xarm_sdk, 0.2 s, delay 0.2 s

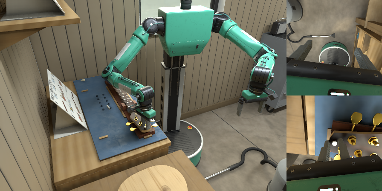R 564 -384 83, 0 0 -100, -86 -52 0, 23. L 702 131 197, 0 0 -100, 0 -100 0, 110. Base. Camera 1441 -557 833, -84 16 -52, 20 98 -2
right.set_servo_cartesian([563.7, -383.6, 82.9, -179.9, -0.3, -59.0])
right.set_gripper_position(175)
left.set_servo_cartesian([701.9, 130.5, 196.8, -179.9, 0.1, 0.1])
left.set_gripper_position(850)
base.move(0.0, 0.0, 0.0)

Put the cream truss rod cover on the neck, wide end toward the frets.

right.set_servo_cartesian([534.2, -418.9, 124.7, -179.8, -0.3, -60.6])
left.set_servo_cartesian([702.2, 130.6, 196.6, -180.0, 0.1, 0.1])
base.move(-0.1, -0.1, 0.0)
